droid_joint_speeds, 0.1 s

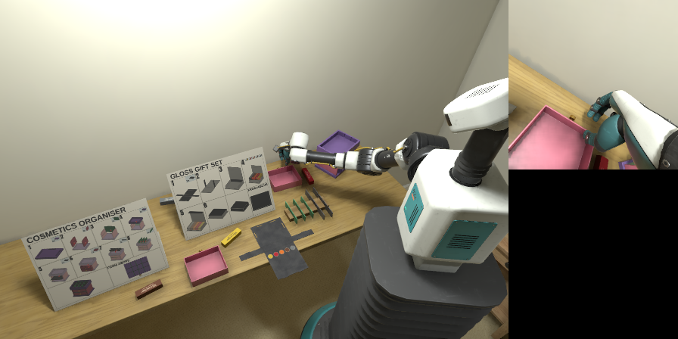R joints 10 40 66 8 -59 60, 412 -634 865, 0 0 -100, 43 -90 0, 25, tips 15 27 124, 24 66 125, 6 66 125, -10 40 66, -21 39 60. Torso joints 451. Base. Camera 405 592 1981, 9 -71 -69, -99 -11 -2

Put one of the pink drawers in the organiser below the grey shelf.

[0.11, -0.19, -0.45, -0.20, 0.46, 0.00, 0.82, 0.000, 0.000, 0.000, 0.000, 0.000, 0.000, 0.000, 0.000, 0.000, 0.000, 0.000, 0.000, 0.000, 0.000, 0.000, 0.000, 0.000, 0.000, 0.00]
